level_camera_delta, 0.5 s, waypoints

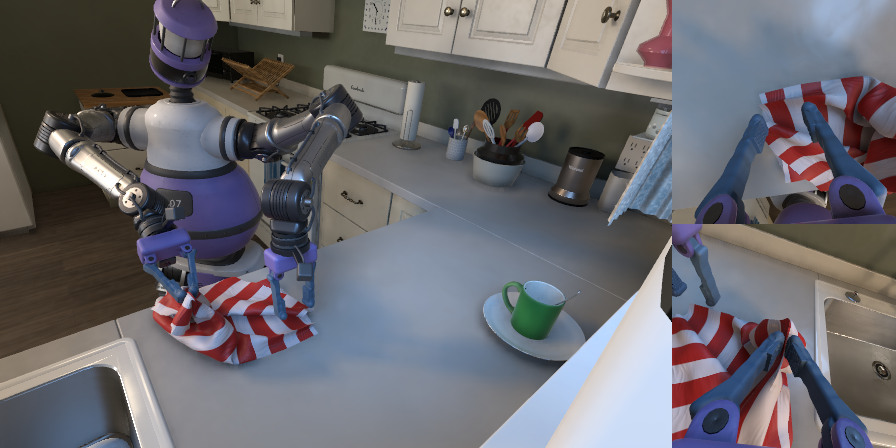R -234 443 513, 57 45 -69, -77 0 -64, 3. L -45 483 542, 8 99 -11, -80 0 -60, 44. Camera 1471, 3 49 87, 100 -7 0

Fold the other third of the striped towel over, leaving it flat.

R500500500500500500503 L498554503500500500500
